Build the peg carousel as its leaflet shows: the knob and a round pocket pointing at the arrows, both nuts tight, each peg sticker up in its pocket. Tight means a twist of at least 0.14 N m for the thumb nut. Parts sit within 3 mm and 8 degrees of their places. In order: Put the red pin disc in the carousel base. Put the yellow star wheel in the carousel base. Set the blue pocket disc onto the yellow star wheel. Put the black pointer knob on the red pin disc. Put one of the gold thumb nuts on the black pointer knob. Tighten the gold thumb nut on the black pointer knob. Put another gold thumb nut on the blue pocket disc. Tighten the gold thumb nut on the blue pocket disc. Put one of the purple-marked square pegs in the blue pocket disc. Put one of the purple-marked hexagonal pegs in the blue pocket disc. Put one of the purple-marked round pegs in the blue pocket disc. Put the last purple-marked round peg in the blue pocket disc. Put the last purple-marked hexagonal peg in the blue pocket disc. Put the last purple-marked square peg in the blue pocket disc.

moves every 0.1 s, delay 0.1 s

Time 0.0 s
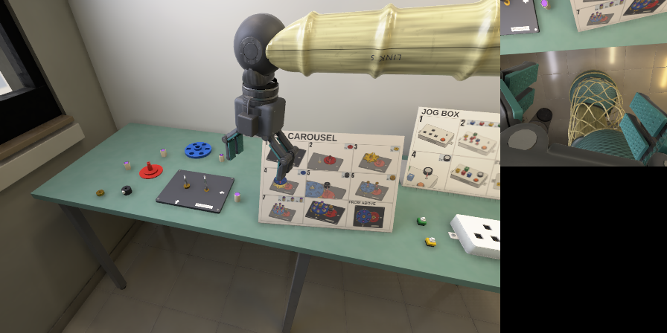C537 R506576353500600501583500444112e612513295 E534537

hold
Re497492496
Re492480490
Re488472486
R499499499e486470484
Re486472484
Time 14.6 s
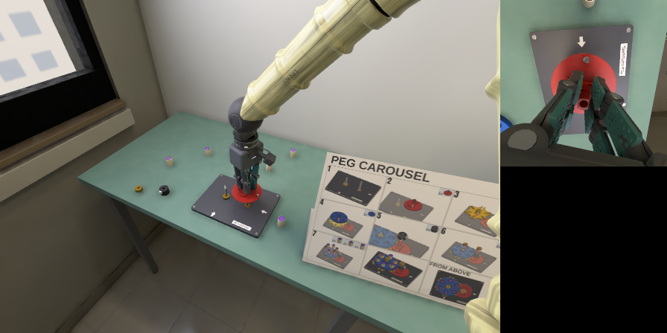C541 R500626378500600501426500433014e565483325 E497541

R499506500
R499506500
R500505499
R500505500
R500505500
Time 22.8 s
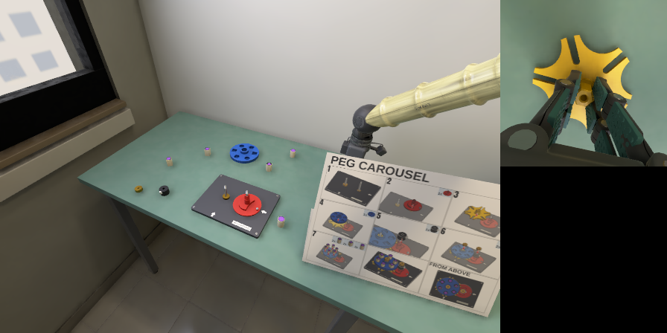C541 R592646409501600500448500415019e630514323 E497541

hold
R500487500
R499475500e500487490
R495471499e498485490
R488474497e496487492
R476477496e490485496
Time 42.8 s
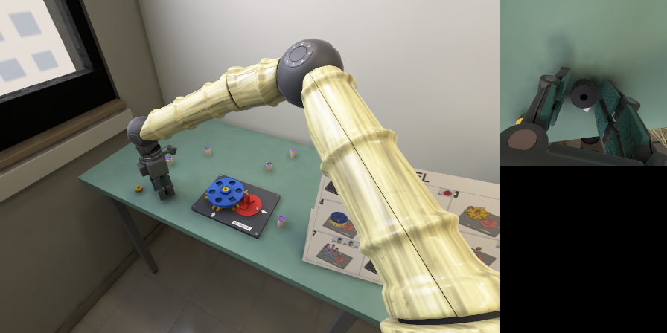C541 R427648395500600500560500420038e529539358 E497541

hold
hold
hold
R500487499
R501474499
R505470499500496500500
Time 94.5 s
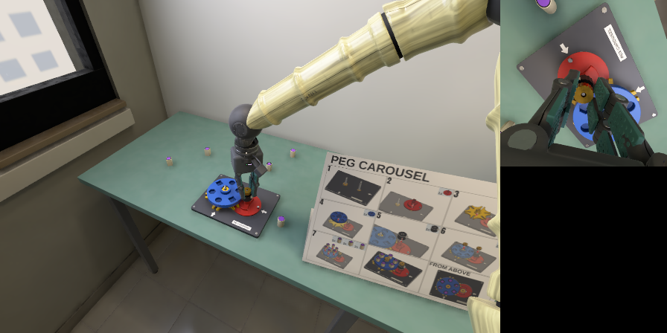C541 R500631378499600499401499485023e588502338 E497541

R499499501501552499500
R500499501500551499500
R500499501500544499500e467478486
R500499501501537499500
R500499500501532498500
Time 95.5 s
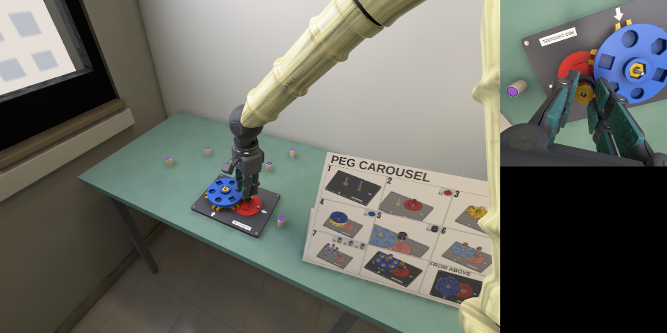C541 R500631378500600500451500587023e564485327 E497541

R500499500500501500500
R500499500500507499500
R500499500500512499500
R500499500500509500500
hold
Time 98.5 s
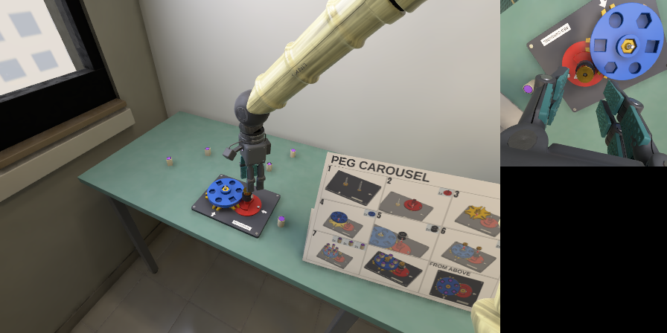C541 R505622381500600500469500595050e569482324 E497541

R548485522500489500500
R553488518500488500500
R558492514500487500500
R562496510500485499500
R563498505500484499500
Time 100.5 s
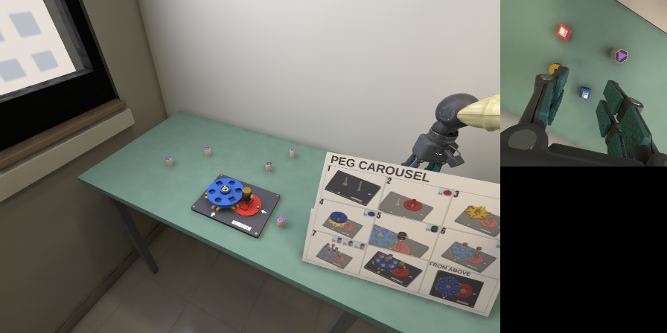C541 R635629385499600500401499514050e668526279 E497541

R526517497500495499500
R512518499
R503515500500499499500
R499507500
R498500500501500499500
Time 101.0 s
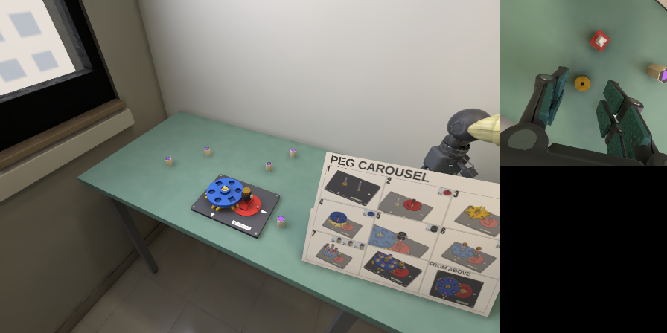C541 R645638384499600499400499507050e672534276 E497541

hold
hold
R501509500500500500489
R502517500
R501520500
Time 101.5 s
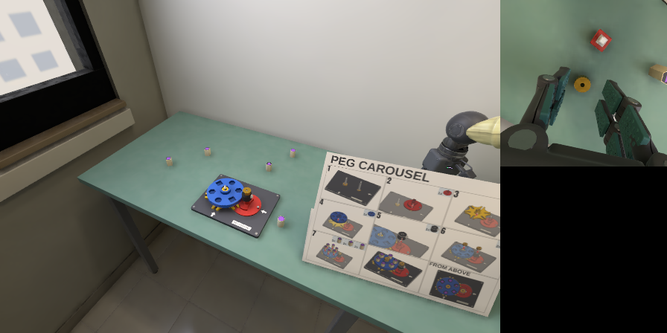C541 R645640384500600500400500507039e672534277 E497541

R500516500
R500512500
R500507500
R499503500
R499501499
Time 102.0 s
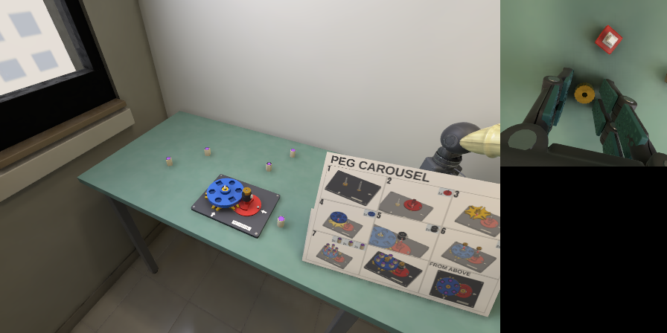C541 R646648384500600500400500507039e672537279 E497541

hold
R499499500500500500475
hold
hold
hold
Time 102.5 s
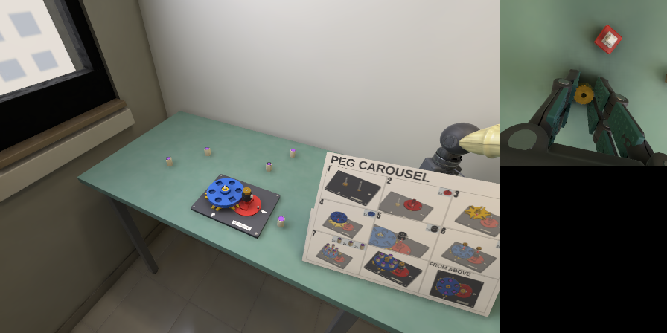C541 R646648384500600500400500507023e672537279 E497541

hold
hold
R500487500
R499475500500499500500
R494471500500495500500
R488474500500491500500
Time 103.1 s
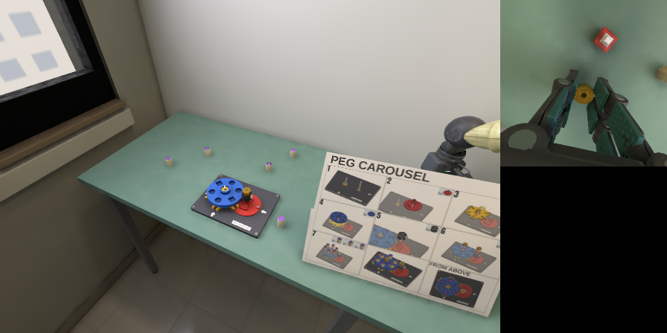C541 R645641384499600500400499505022e672536277 E497541

R476477503500485500500
R463478504499479500500
R452479505499473499500
R445480506500468500500
R441482507500464501500
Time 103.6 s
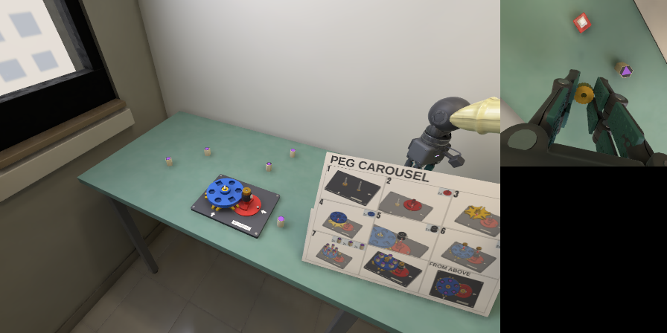C541 R627629386501600499406501467022e668529281 E497541

R441485507500461501500
R443488507500460501500
R444489507500460502500
R444490507500459502500
R445492507500459501500
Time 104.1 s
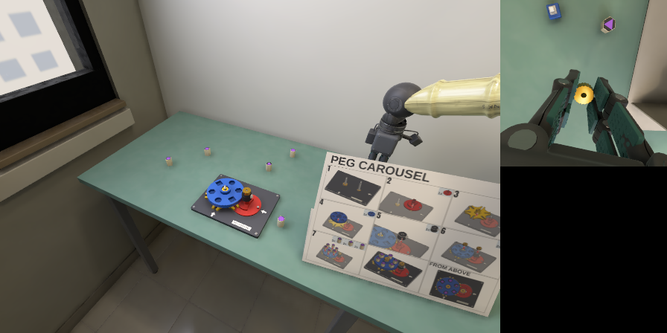C541 R596622390501600499452500412022e658522295 E497541

R447493508500459501500
R448494507500459501500
R449495506500460501500
R449495505501460501500
R448496504500459501500
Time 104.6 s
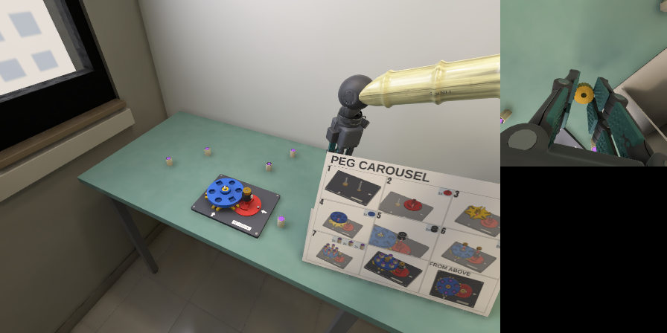C541 R565619394501600500534500406022e643519314 E497541

R448497503500459501500
R447498502500459501500
R447499500500460501500
R446500499500460501500
R445500497500460501500e468502525
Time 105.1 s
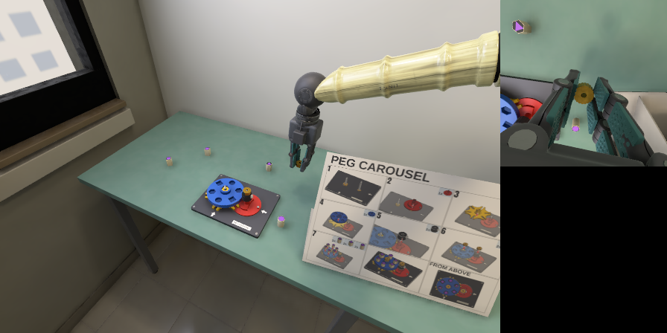C541 R539618395501600500587499450022e631519326 E497541

R443502495500460501500e466503525
R441503493500460501500e465506526
R440505491500460501500e463508526
R441507490500462501500e461509525
R442507489500466501500
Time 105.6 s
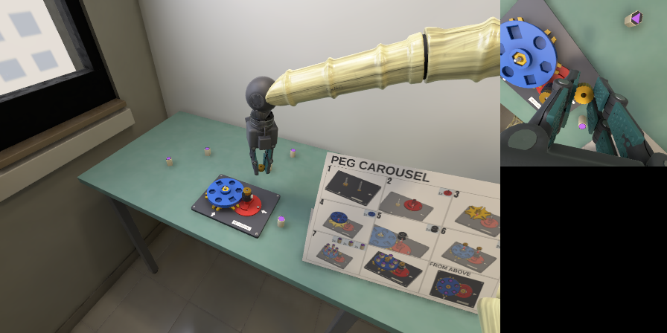C541 R508620392501600500597499523022e611522340 E497541

R445507490500470501500
R454507492500477501500
R466508494500483501500
R480512496500490501500
R492516498501495501500
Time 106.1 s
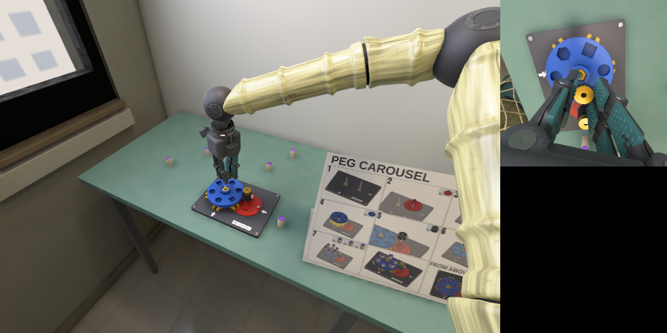C541 R483624387500600500577500564022e592527351 E497541

R498511499501498500500
hold
R500499500500500500500
R500499500
hold
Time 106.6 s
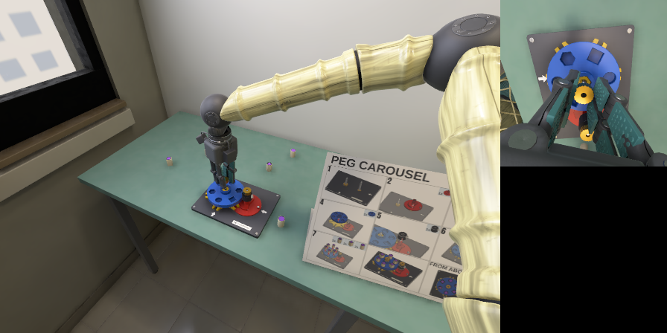C541 R482628387500600501575500566022e590529353 E497541

R500501500
R500502500
R500503500
R500503500
R500503500
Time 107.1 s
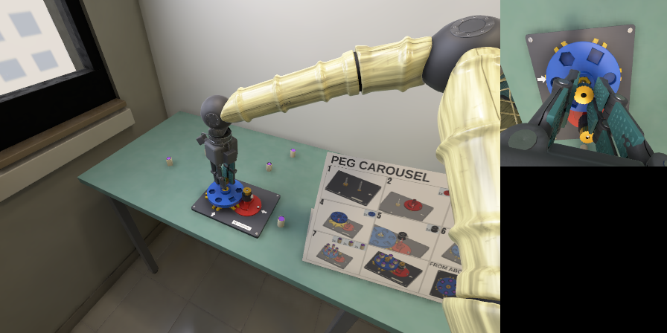C541 R482629387500600500575500566022e590530353 E497541

R500504500
R500505500
R499505500
R499504500
R500504500
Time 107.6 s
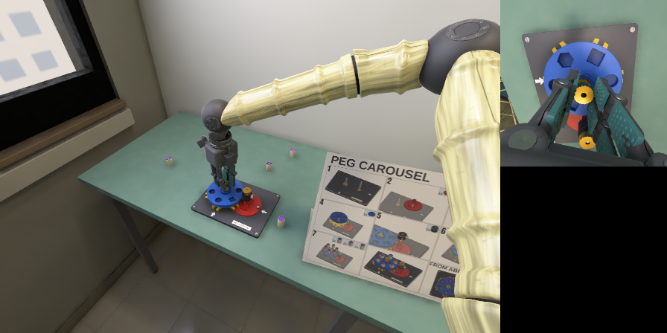C541 R482632387500600500575500566022e589531354 E497541

R500505500
R500505500
R500503500
R500500500
hold
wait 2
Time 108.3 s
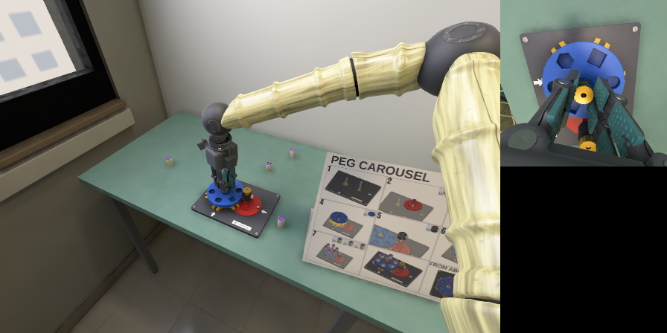C541 R482634387500600500575500566022e589532354 E497541

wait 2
R500500500500522500500
R500500500500544500500
R500500500500552500500
R500500500500553500500
R500500500500553500500e486480494
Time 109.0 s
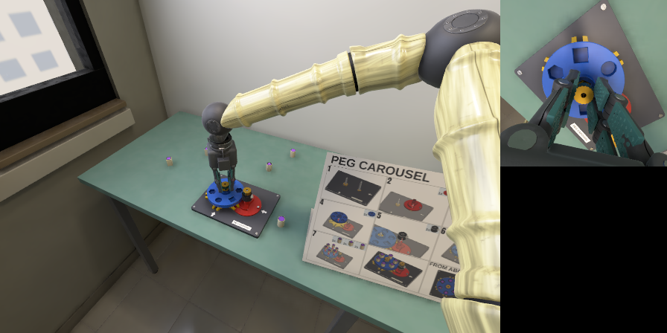C541 R482634387500600500600500510022e587528353 E497541

R500500500500553499500
R500500500500554499500
R500500500500555499500
R500500500500555499500e480476490
R500500500500555499500
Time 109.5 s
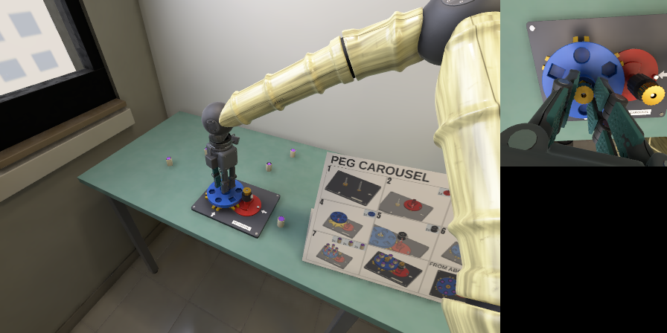C541 R482634387500600500561500421022e580517350 E497541

R500500500500555499500
R500500500500556499500e475475488
R500500500500555498500
R500500500500555498500e470476486
R500500500500556499500e469476484
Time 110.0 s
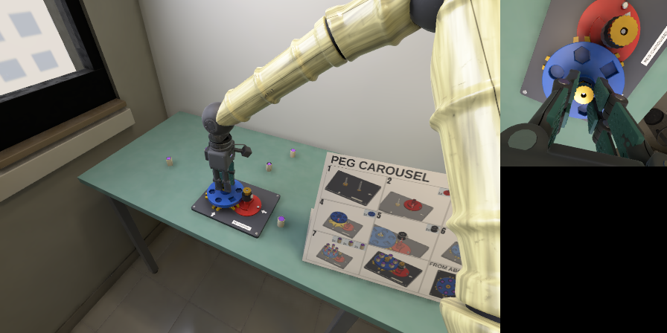C541 R482634387500600500462500407022e568504344 E497541

R500500500500555499500
R500500500500555499500e465478483
R500500500500555499500
R500500500500555499500e461482481
R500500500500555499500
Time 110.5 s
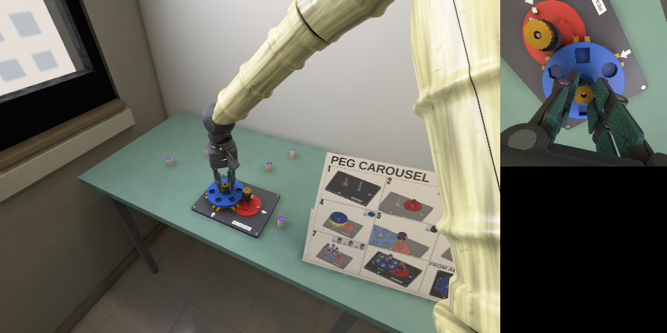C541 R482634387499600500401499486022e551493335 E497541

R500500500500556498500
R500500500500556498500e458488479
R500500500500553498500e468492484
R500500500500551498500e484497492
R500500501500550498500e494499498
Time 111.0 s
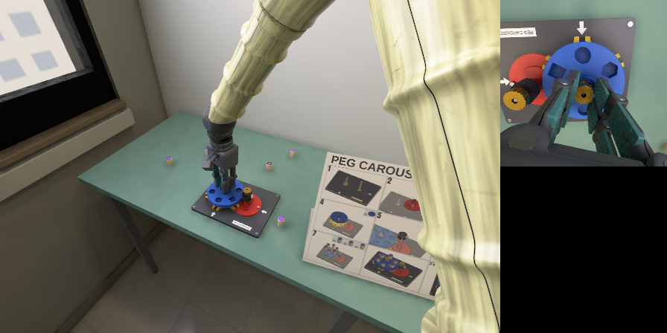C541 R482634387499600500437499578022e533486326 E497541

R500500501500550499500e497500500
R500500501500542499500e498500500
R500500501500523499500
hold
R500500501500501500500
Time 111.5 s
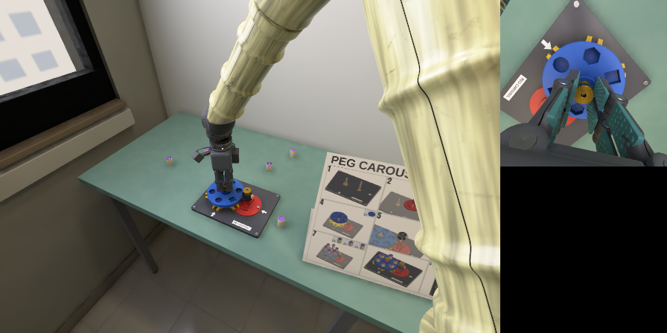C541 R482634387500600500500500600022e531486325 E497541

hold
hold
R500500500
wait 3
R500500500500500500510
R500500500500500500509
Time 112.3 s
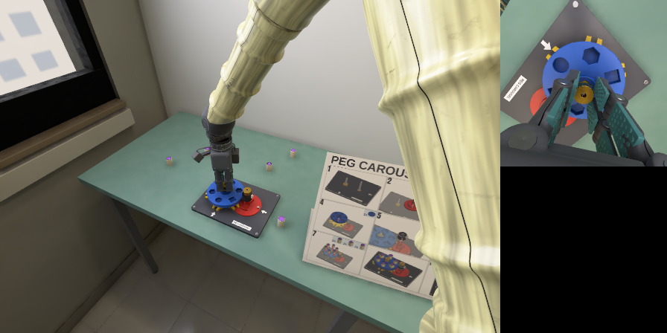C541 R482634387500600500500500600022e531486325 E497541

hold
hold
R500500500500494500500
R500500500500472500500
R500499500499451500500
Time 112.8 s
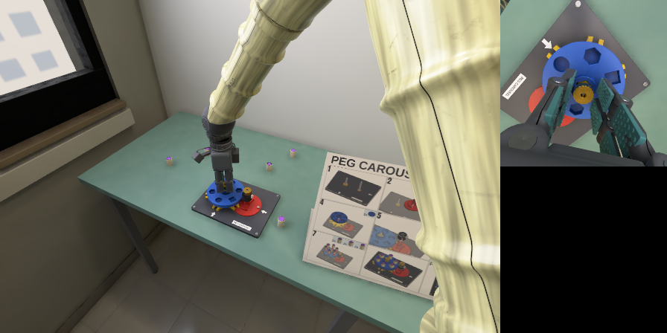C541 R482634387500600500491500600031e532486325 E497541

R501500500499443501500e541514521
R500500500500441501500
R499500499500440501500
R500500500500440500500
R501501501500441500500e535523519
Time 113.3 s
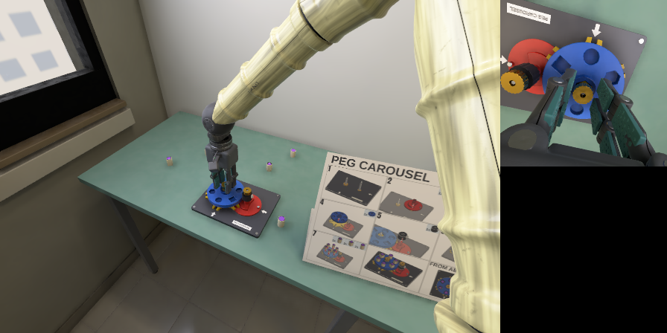C541 R482634387500600500404500528031e557496338 E497541

R500500500500441500500
R499499499499441501500e531525516
R500500500499441501500
R500500500500442501500
R499500500500443500500
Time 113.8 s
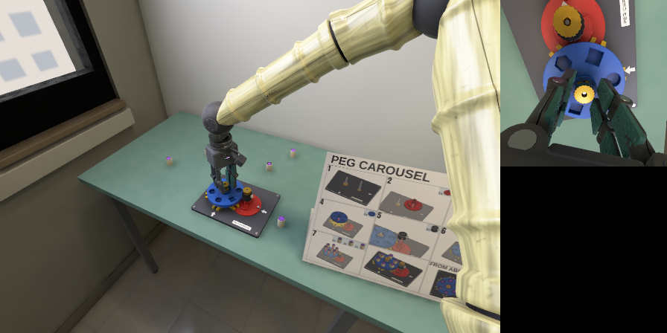C541 R482633387500600500425500434031e570506345 E497541

R499500499500445500500e518522511
R500501499500446500500
R500500500500446500500
R500500500499446500500
R500500500499446501500
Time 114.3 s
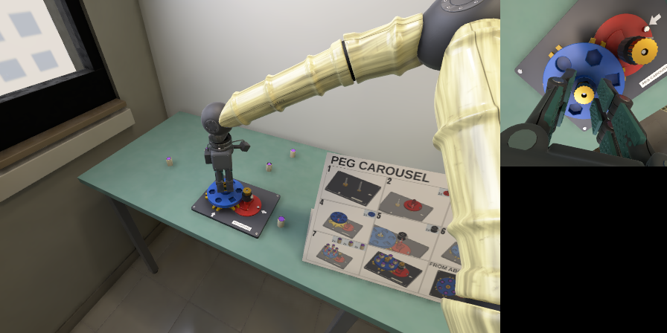C541 R482634387501600500528500404031e583522351 E497541

R500500500500446501500e512518505
R500500499500447500500
R499500499500447500500
R499500500500448500500
R500500500500449500500
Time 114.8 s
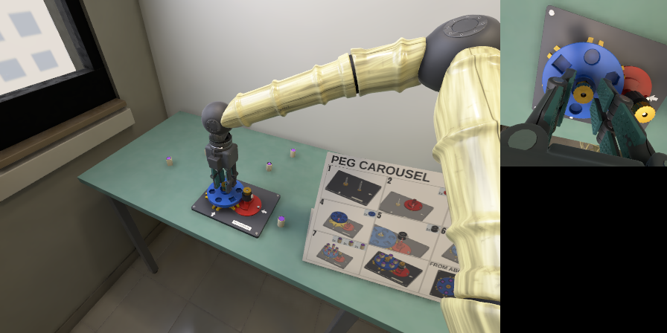C541 R482633387500600500596500472031e589531354 E497541

R500500500500448500500
R499500500499448500500
R499500500499449500500
R500500499500460500487
R500500499500480501500
